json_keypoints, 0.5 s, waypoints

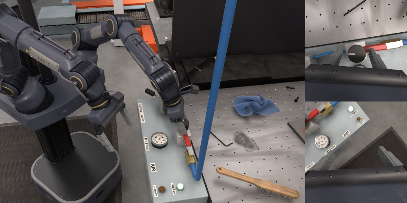R 610 -166 1083, 43 8 -90, 19 -98 0, 110. L 706 78 986, 32 20 -93, 52 -85 0, 64. Camera 1048 -584 1746, -45 61 -66, 80 59 0
{"right": {"points": [558.2, -175.4, 1190.5, 597.7, -102.0, 1082.4, 622.0, -229.7, 1082.8]}, "left": {"points": [667.6, 55.0, 1097.5, 728.2, 42.4, 986.4, 684.3, 114.5, 986.4]}}

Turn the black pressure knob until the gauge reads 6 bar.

{"right": {"points": [557.9, -175.0, 1190.7, 597.4, -101.6, 1082.6, 621.7, -229.3, 1083.0]}, "left": {"points": [667.6, 54.5, 1097.8, 711.5, 69.4, 986.6, 701.1, 86.5, 986.6]}}
